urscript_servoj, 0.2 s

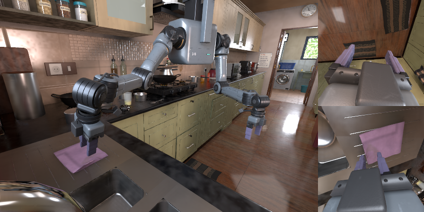R joints 24 41 34 52 -9 -103 30, 343 -770 971, -31 -11 -95, -90 -30 32, 36. L joints 7 -3 -19 86 -3 -94 21, 454 101 828, 0 0 -100, 0 -100 0, 94. Torso joints 533. Base. Camera 846 -799 1260, -81 50 -30, 52 85 1
servoj([0.4134, 0.7152, 0.6004, 0.9123, -0.1571, -1.8027, 0.5226]) # right
rq_move(156) # right
servoj([0.1248, -0.0456, -0.3234, 1.5035, -0.0477, -1.6364, 0.3741]) # left
rq_move(0) # left
set_torso([0.533])
set_base([0.000, 0.000, 0.0000])

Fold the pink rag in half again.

servoj([0.3579, 0.6895, 0.7237, 0.9876, -0.1720, -1.8071, 0.4744]) # right
rq_move(148) # right
servoj([0.1218, -0.0448, -0.3242, 1.5061, -0.0476, -1.6367, 0.3746]) # left
